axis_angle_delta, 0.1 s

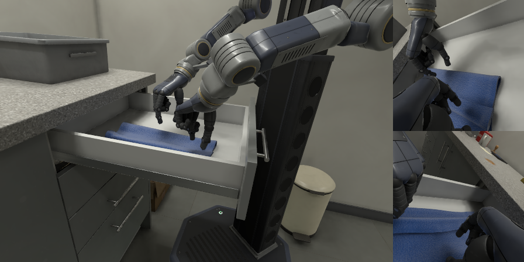R 245 -132 830, 10 15 -98, 99 12 11, 22, tips 15 21 124, 15 73 126, 6 44 74, -10 41 66, -21 39 60. L 229 17 824, 1 0 -100, -1 100 0, 22, tips 15 -21 124, 15 -73 125, 6 -44 74, -10 -40 66, -22 -39 60. Camera 495 420 1067, -49 -77 -41, -85 52 7

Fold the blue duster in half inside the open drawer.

right position: 2.0 -1.7 0.0; rotation: -0.46 -0.07 0.88 9.1; gripper: 2.3; thumb: 0.0 0.0 0.0; index: 0.0 0.0 0.0; middle: 0.0 0.0 0.0; ring: 0.0 0.0 -0.1; little: 0.0 0.0 0.0
left position: -0.5 -0.9 0.2; rotation: 0.01 0.05 -1.00 9.5; gripper: 2.2; thumb: 0.0 0.1 0.0; index: 0.0 0.0 0.0; middle: 0.0 0.0 0.0; ring: 0.0 0.0 0.0; little: 0.0 0.0 0.0
